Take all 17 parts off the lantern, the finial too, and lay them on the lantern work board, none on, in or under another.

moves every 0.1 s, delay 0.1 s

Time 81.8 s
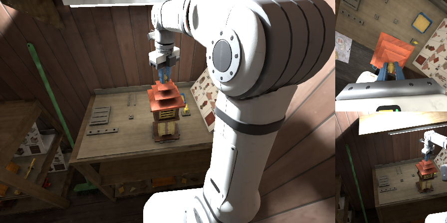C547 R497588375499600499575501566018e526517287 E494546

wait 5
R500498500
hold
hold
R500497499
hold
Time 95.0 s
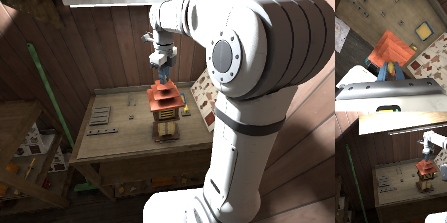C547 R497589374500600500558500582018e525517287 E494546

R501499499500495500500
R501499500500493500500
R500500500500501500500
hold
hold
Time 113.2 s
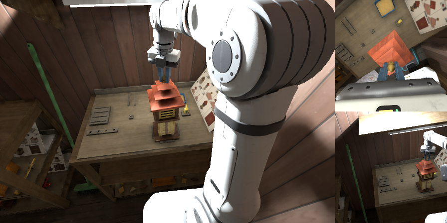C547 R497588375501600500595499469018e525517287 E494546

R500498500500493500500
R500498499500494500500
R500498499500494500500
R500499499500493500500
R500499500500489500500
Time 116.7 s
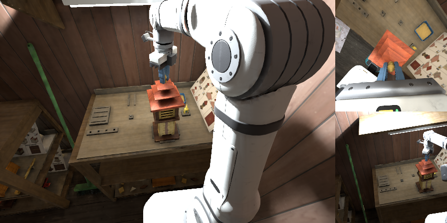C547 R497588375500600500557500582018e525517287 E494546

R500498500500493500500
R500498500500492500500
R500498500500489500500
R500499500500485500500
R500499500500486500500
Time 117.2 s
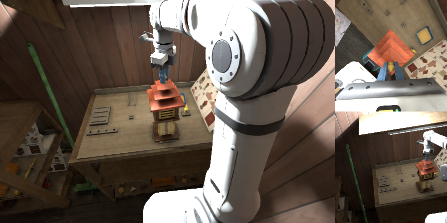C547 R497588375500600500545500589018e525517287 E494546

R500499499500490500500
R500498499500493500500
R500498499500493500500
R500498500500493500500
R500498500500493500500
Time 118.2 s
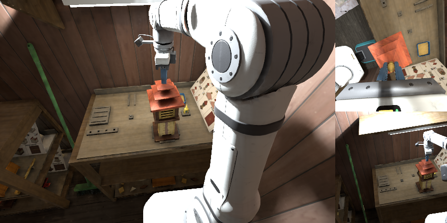C547 R497588375500600500507500600018e525517287 E494546

R500499500500490500500
R500499500500493500500
R500498500501493500500
R500498500501493500500
R500498499500493500500
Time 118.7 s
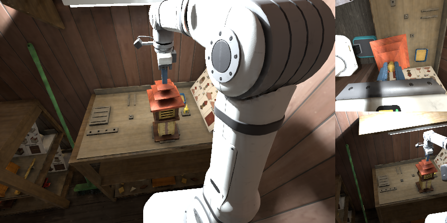C547 R497588375500600500489500599018e525517287 E494546

R500498500500489500500
R500498500500484500500
R500498499500481501500
R500499499500481501500
R500499499500485500500
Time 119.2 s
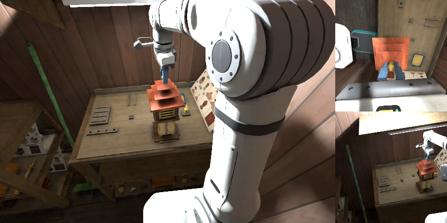C547 R497588375500600500468500595018e525517287 E494546

R500499500500490500500
R500498500500493500500
R500498500500493500500
R500498500500493500500
R500498499500493500500
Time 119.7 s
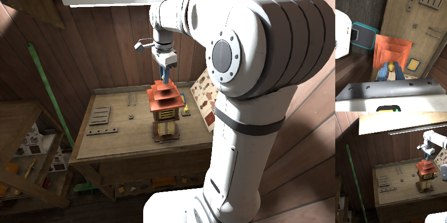C547 R497588375500600500451500587018e525517287 E494546

R501498499500489500500
R501499499501484500500
R500498500500481500500
R500498500500481500500
R499498500500485500500
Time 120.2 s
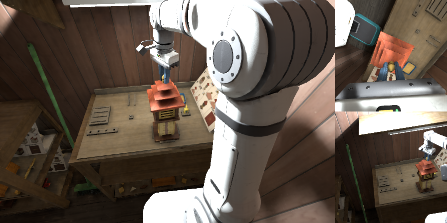C547 R497588375500600500433500574018e525517287 E494546

R500498499500490500500
R500498499500493500500
R500498500500493500500
R500498500500493500500
R500498499500493500500
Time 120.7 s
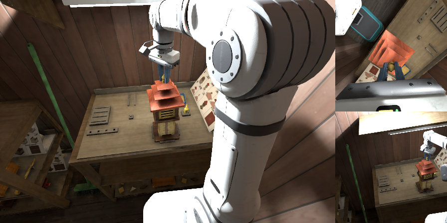C547 R497588375500600500420500560018e525517287 E494546

R500498499500489500500
R500498499500485500500
R500498500500488500500
hold
hold
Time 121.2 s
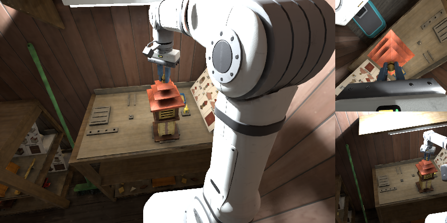C547 R497587375500600500411500545018e525517287 E494546

hold
R500499499500505500500
R500500499500510500500
R500499499500512500500
R500499500500512500500
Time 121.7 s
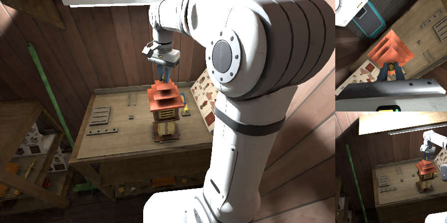C547 R497588375500600500413500550018e525517287 E494546

R500499500500513500500
R501499500500512500500
R500500500500498500500
hold
hold
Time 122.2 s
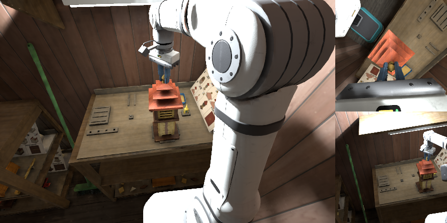C547 R497588375500600500422500562018e525517287 E494546

hold
hold
R500499499500500500515
R500499499500500500509
hold
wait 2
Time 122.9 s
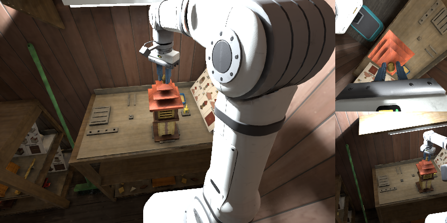C547 R497588375500600500419500559027e525517287 E494546

hold
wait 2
R500500500500518500500
R500500500500537500500
R501500500500547500500
R501500499500548500500
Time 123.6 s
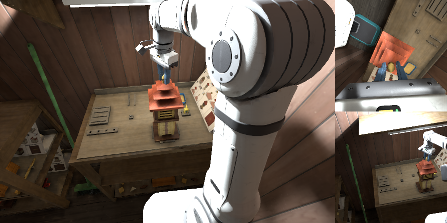C547 R497588375500600500443500582027e525517287 E494546

R501500499500548500500
R500500499500548500500
R500499500500547500500
R500499500500547500500
R500499499500548500500
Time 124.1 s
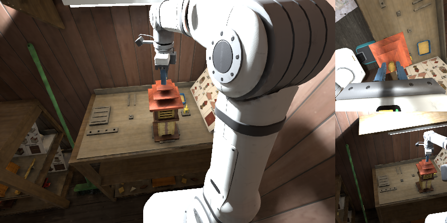C547 R497588374500600500523500597027e525517287 E494546

R500500499500548500500
R500500499500548500500
R500500500500547500500
R500499500500547500500
R500499500500545500500
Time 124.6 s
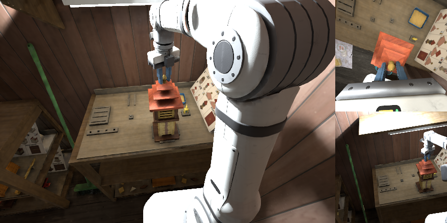C547 R497588374500600500588500548027e525517286 E494546

R500499499500529500500
R500500499500512500500
hold
hold
R500500500500500500496
R501501500500501500500
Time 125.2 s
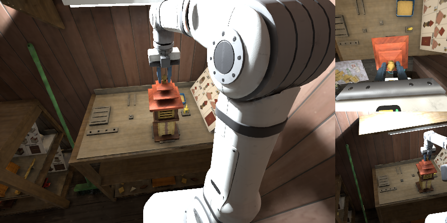C547 R497588374500600500599500515027e526517286 E494546

R501502499500502500495
R501503499500503500500
R500503499
R500503499
R500504499
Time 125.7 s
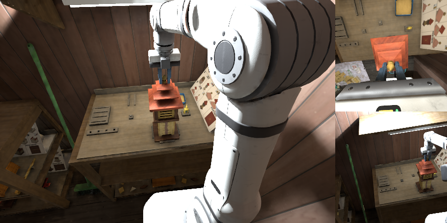C547 R497589374500600500599500511022e526517286 E494546

R500504499
R500505500500501500500
R500506500
R500500500500500500500
hold
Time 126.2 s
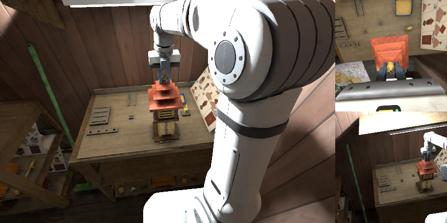C547 R497589374500600501599500511022e526517286 E494546

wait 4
R501501500
R501502500
hold
R500502500
hold
hold
R500502500500500500478
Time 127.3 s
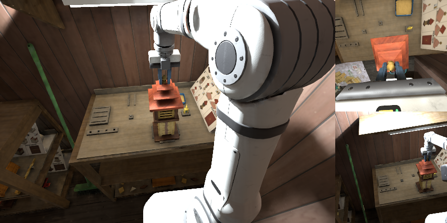C547 R497589374500600501599500511022e526517286 E494546

hold
hold
hold
R500503500499500500500
hold
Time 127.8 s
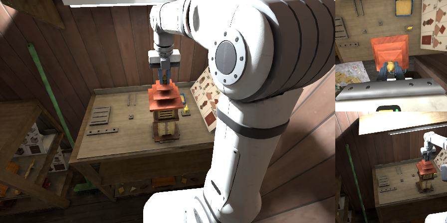C547 R497589374500600501599500511018e526517286 E494546

hold
hold
R500503500501500500500
R500503501502500500500
R500503501504500500500
R500503502505500501500
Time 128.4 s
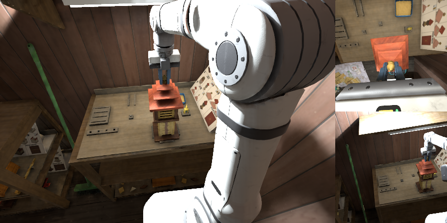C547 R497589374500600502599500511018e526517285 E494546

R500503502506500501500
R500503502506500501500
R500503502506500500500
R500503502506500500500
R500503503506500501500
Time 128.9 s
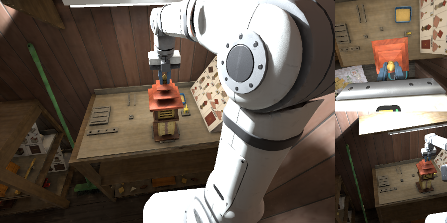C547 R497589374499599512599499511018e527516281 E494546

R500503503506500501500
R500504502506500501500
R500504502506500501500
R500504502505500500500
R500504502503500500500
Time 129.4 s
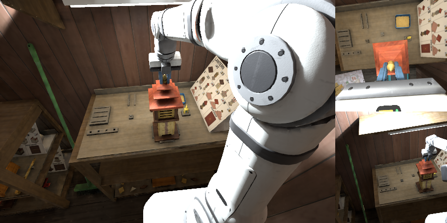C547 R497589375497597522599500511018e529515276 E494546

hold
R500504502
hold
R500503502499500500500
R500502501497500499500
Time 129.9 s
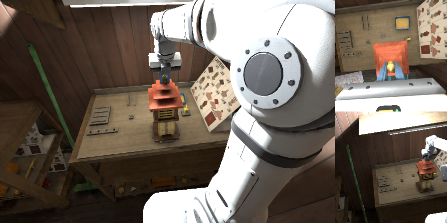C547 R497589375498597524599500511018e529515275 E494546

R500501500495500499500
R500500499494500499500
R500499499493500499500
R500498499493500499500
R500497499493500499500
